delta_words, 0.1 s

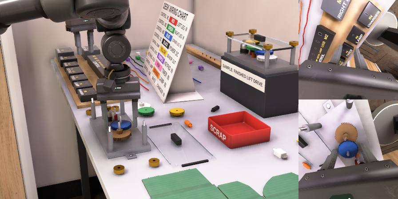R -91 425 977, 0 100 0, -100 0 -7, 66. L -240 318 1390, 0 100 0, -81 0 -59, 35. Base. Camera 1272, -1 35 94, 100 3 0

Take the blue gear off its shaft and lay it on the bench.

R up 1 close 5 B500500500
